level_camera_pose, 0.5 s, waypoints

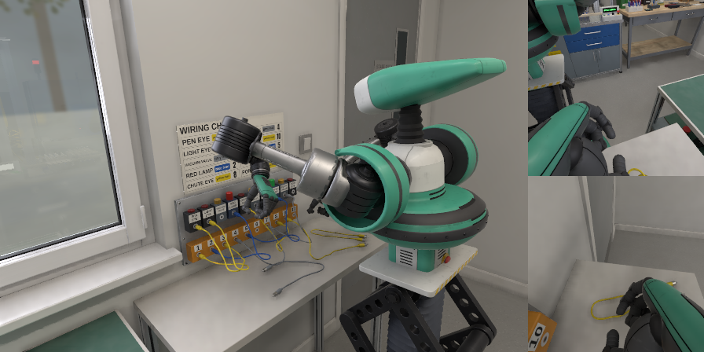R 195 549 1328, -41 85 32, 84 22 49, 12, tips 18 28 107, 17 66 108, 7 44 74, -10 40 66, -21 39 60. L -56 387 929, -45 84 -29, -65 -9 75, 13, tips 18 -27 106, 17 -67 107, 7 -43 74, -10 -40 66, -21 -39 59. Base. Camera 666, -1 27 96, 100 5 0
R549637582459585532584522549012t500500500i500500500m500500500r500500500l500500500 L486597482455584471435491575013t500500500i500500500m500500500r500500500l500500500 B500500500

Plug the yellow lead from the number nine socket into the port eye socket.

R566637579491586550599515493012 Li500500501m500499499l499499499
